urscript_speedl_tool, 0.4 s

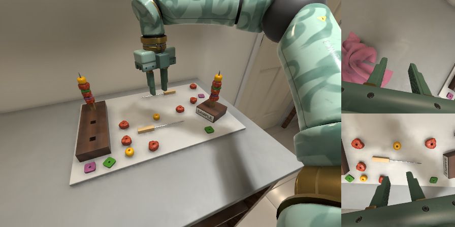R -39 231 417, 4 100 -6, 79 1 61, 34. L -548 151 96, -29 90 32, 74 -1 67, 44. Base. Head -37 39. Camera 401, 0 62 78, 100 0 0

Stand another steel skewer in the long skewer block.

speedl(in_tool([0.003, -0.012, 0.028, 0.06, -0.15, 0.51]), a=5) # right
rq_move(177) # right
speedl(in_tool([0.000, 0.000, 0.000, 0.00, 0.00, 0.00]), a=5) # left
rq_move(154) # left
set_base([0.000, 0.000, 0.000])
set_head([0.00, 0.00])
